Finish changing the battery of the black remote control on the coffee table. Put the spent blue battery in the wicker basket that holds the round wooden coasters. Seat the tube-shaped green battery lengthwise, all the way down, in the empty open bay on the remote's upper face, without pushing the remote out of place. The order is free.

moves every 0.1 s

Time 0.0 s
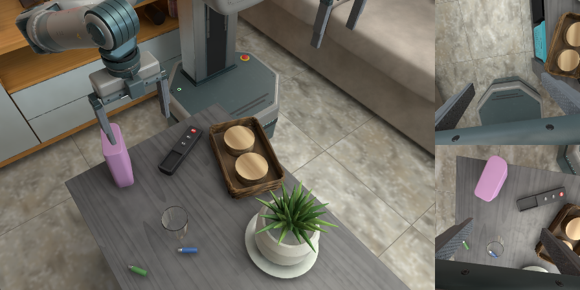C552 R456647375500600500579500561128e396615425 L576629444500600500421500438128e633597495

R500499501500500500487 L500499501
R500502494500498500500
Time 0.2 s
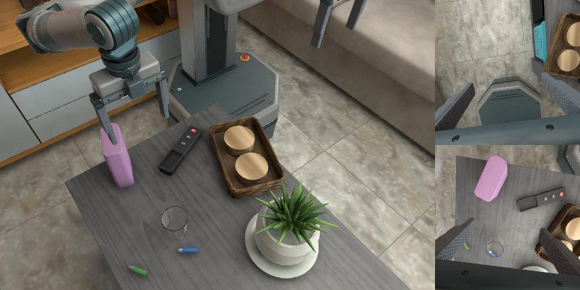C552 R456647375500600500579500562115e396615425 L576629444500600500421500438128e633597495

R500507483499496501472e510508491
R499516470499493501500e514511488
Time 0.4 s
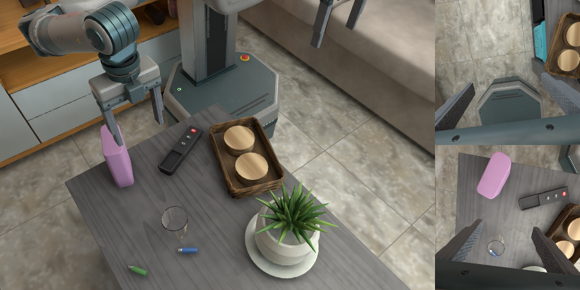C552 R456649372500600500577500564095e398616424 L576629444500600500421500438128e633597495

R499526459499490501478e516507486
R498534452498488502500e519508484
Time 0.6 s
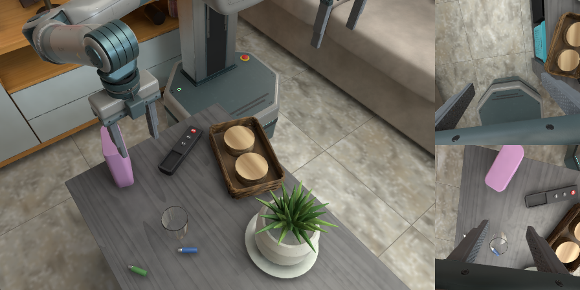C552 R456653365499600500573500568073e400617422 L576629444500600500421500438128e633597495

R498538448497487502478e523513482
R498540448497486502500
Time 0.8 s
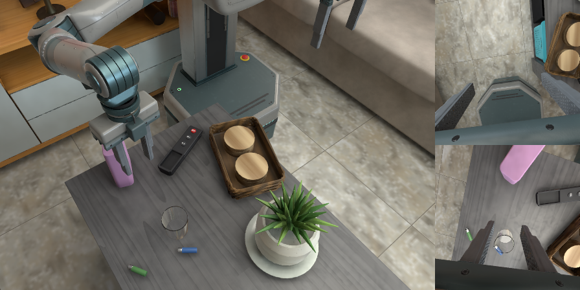C552 R456660355498600499567502574051e404619419 L576629444500600500421500438128e633597495

R498541448497486502479
R498542448496487502500
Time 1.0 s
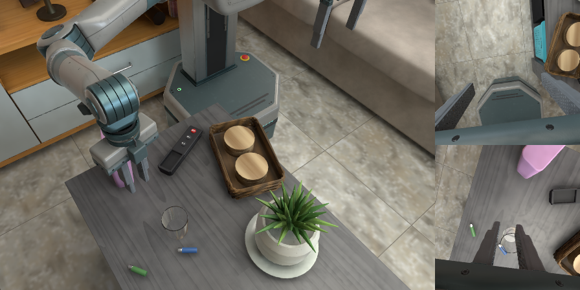C552 R456668346498600498561503579030e409622416 L576629444500600500421500438128e633597495

R499542449496487502497
R499543449496487502500
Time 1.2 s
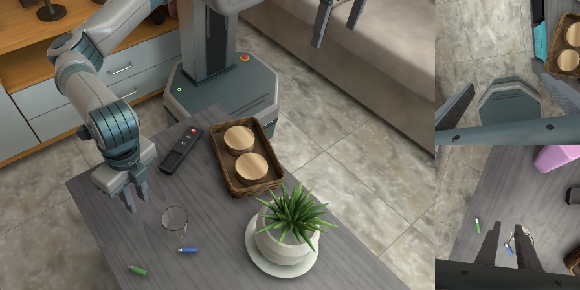C552 R456675337497600496555505583027e414626413 L576629444500600500421500438128e633597495

R498544450496486502500
R498544450496486502500
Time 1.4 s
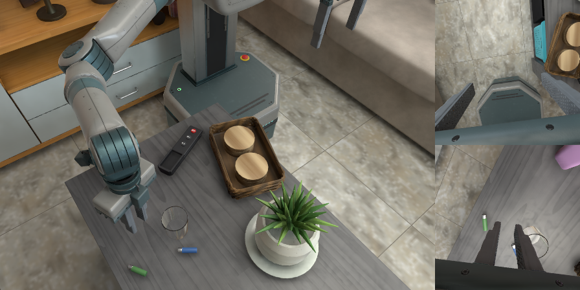C552 R456683329497600495548506588027e421629410 L576629444500600500421500438128e633597495

R498544451496487502500
R499541458496488502500
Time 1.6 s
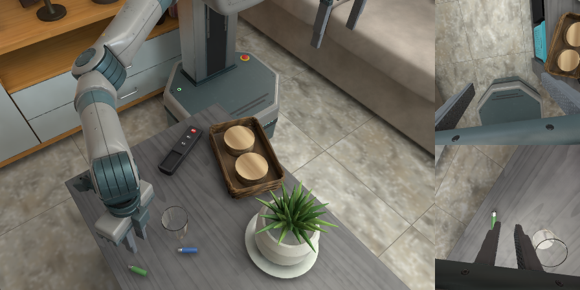C552 R455691320497600493541507591027e429631406 L576629444500600500421500438128e633597495

R499535467496490501500
R499524479497493501500
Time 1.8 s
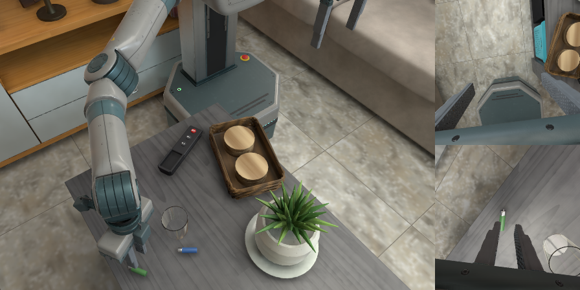C552 R455697315497600492535509593027e436632404 L576629444500600500421500438128e633597495

R499512489 L500499502
R500504496
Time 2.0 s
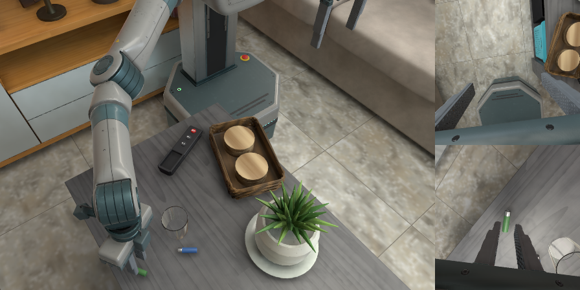C552 R455699313497600491534509594027e440632403 L576629444500600500421500438128e633597495

hold
hold
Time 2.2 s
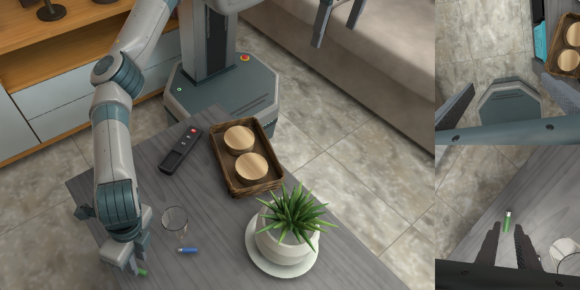C552 R455699313497600491533510594027e440632403 L576629444500600500421500438128e633597495

hold
hold
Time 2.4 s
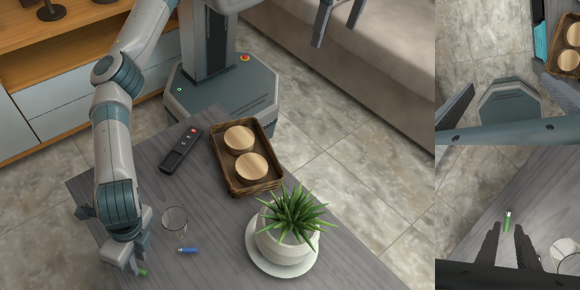C552 R455699313497599490533510594027e440633403 L576629444500600500421500438128e633597495

hold
R500497502
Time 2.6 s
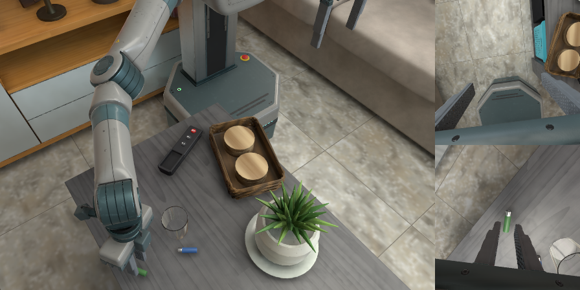C552 R455699313497599490533510594027e440633403 L576629444500600500421500438128e633597495

R500496503
hold
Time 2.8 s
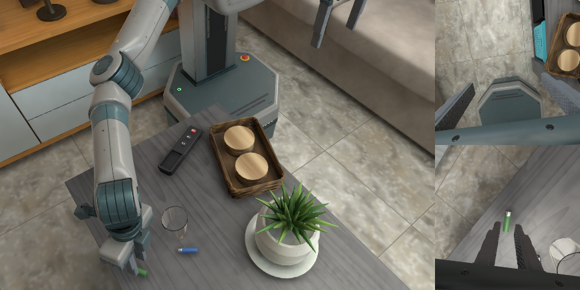C552 R455699313497599490533510594027e440633403 L576629444500600500421500438128e633597495

hold
hold
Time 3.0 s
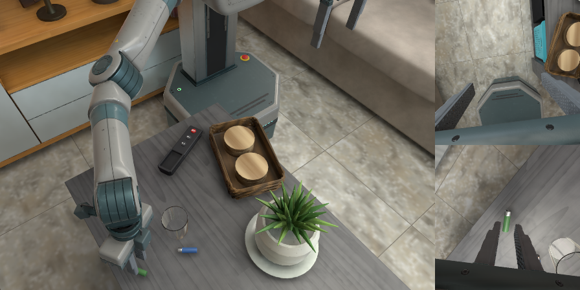C552 R455699313497599490533510594027e439633403 L576629444500600500421500438128e633597495

R499508501
R498517500
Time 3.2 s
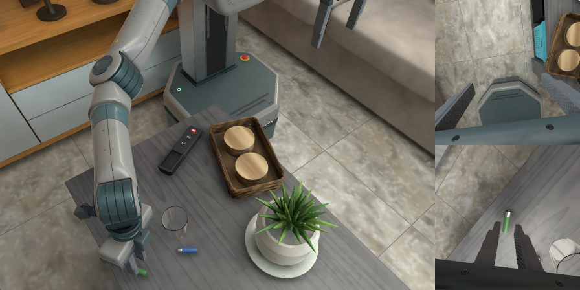C552 R455700313497599490534510594027e439633403 L576629444500600500421500438128e633597495

R498522499
R498520498499499500500
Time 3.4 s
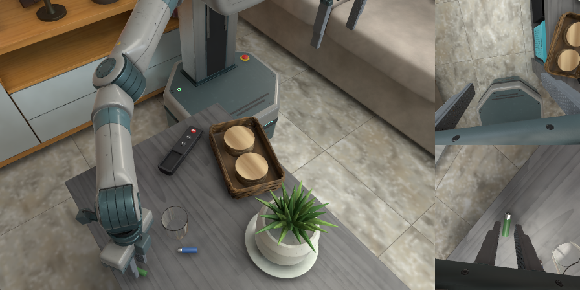C552 R455704313497600491533510594027e441634403 L576629444500600500421500438128e633597495

R498514499
R499509500
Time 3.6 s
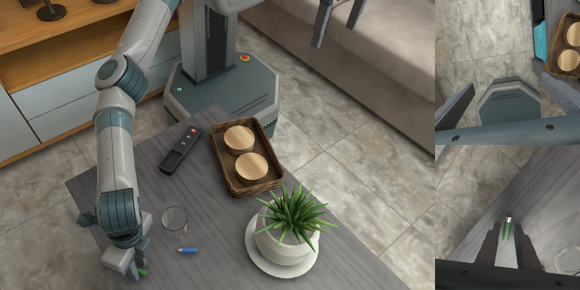C552 R454707312497599490533510594027e442635403 L576629444500600500421500438128e633597495

hold
hold
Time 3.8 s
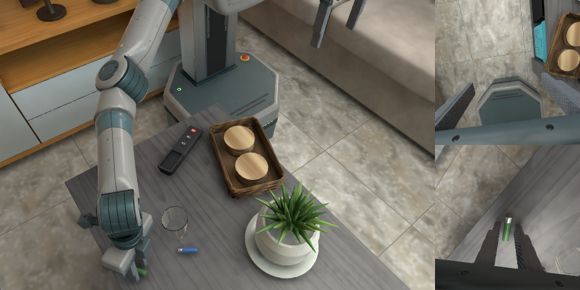C552 R455708312497599490533511594027e442636403 L576629444500600500421500438128e633597495

hold
R500499502500500500474
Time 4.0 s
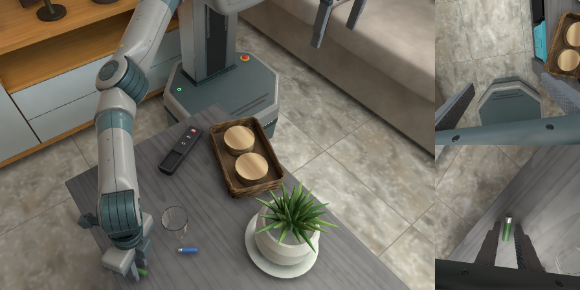C552 R455708312497599490533511594021e442636403 L576629444500600500421500438128e633597495

hold
hold
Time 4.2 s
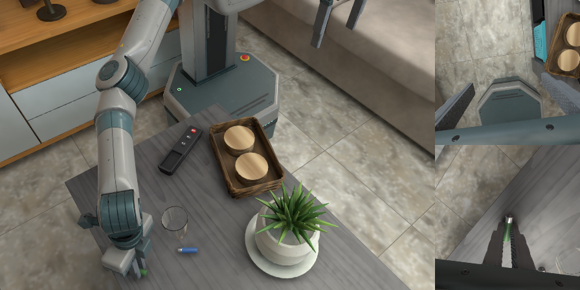C552 R454708312497599490533511594013e442636403 L576629444500600500421500438128e633597495

hold
hold
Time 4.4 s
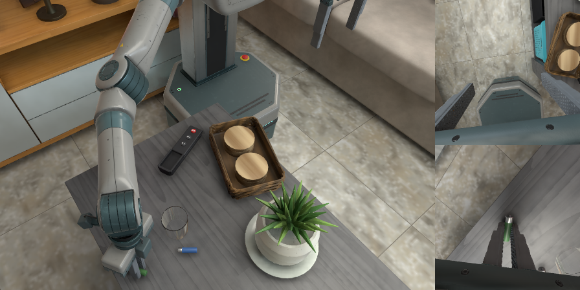C552 R454708312497599490533511594013e442636403 L576629444500600500421500438128e633597495

hold
R500485502500496500500
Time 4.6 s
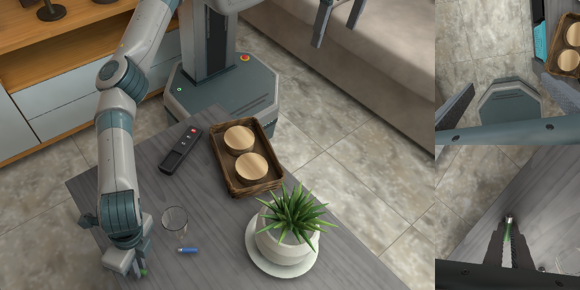C552 R454708312497599490533511594013e442636403 L576629444500600500421500438128e633597495

R501471505500492500500
R503459512501486500500
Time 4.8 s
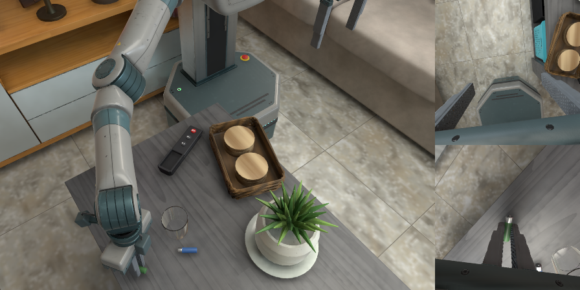C552 R455703313497599490527511596013e440635403 L576629444500600500421500438128e633597495

R504456522502481500500
R506460533502478500500e461489513
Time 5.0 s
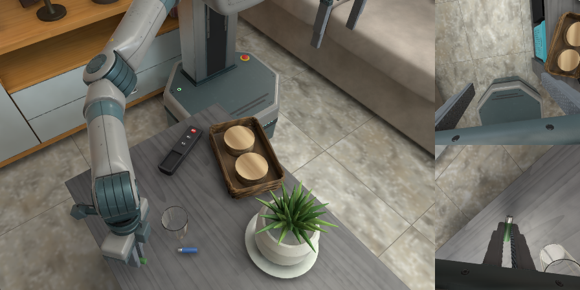C552 R456695316498599490516510598013e435633405 L576629444500600500421500438128e633597495

R507467542502476499500
R509475549503476499500
